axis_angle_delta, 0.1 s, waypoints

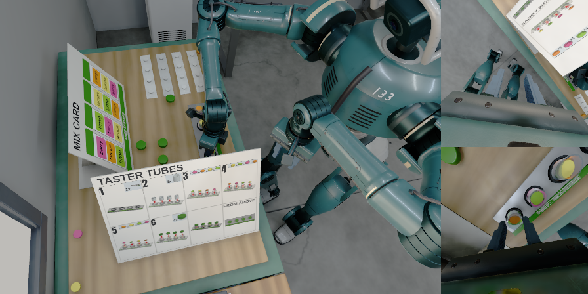R 421 -173 64, 0 0 -100, -79 -61 0, 33. L 324 30 244, 0 0 -100, 31 -95 0, 42. Base. Camera 721 231 945, -32 -39 -86, -85 52 9

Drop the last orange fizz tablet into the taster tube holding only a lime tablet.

right position: 1.4 -0.2 1.4; rotation: 0.35 -0.28 -0.89 0.7; gripper: 4.0
left position: 0.1 0.0 -0.1
base: 0.0 0.0 0.0
